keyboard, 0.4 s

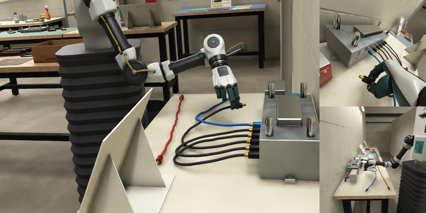R 219 444 1397, 14 99 0, 4 0 -100, 11, tips 15 31 124, 24 59 126, 8 56 125, -10 43 56, -22 42 51. Base. Camera 521, -3 29 96, 100 9 0

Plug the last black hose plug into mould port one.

> d2 f4 s30 e11 x11
